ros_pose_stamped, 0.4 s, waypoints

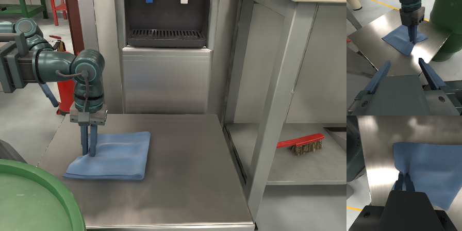R 332 -434 448, -9 9 -99, 70 -70 -12, 8. L 382 -274 531, 0 -76 -64, -100 0 0, 80. Camera 56 -971 909, 64 57 -52, 68 -74 3
right_pose: {position: {x: 0.3325, y: -0.4338, z: 0.4484}, orientation: {x: -0.923, y: -0.381, z: 0.024, w: 0.057}}
right_gripper: {position: 0.0083}
left_pose: {position: {x: 0.3815, y: -0.2742, z: 0.5313}, orientation: {x: 0.641, y: -0.641, z: 0.299, w: 0.297}}
left_gripper: {position: 0.0800}

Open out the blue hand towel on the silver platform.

right_pose: {position: {x: 0.3306, y: -0.4319, z: 0.4483}, orientation: {x: -0.922, y: -0.381, z: 0.026, w: 0.063}}
right_gripper: {position: 0.0063}
left_pose: {position: {x: 0.3817, y: -0.2742, z: 0.5313}, orientation: {x: 0.641, y: -0.641, z: 0.299, w: 0.297}}
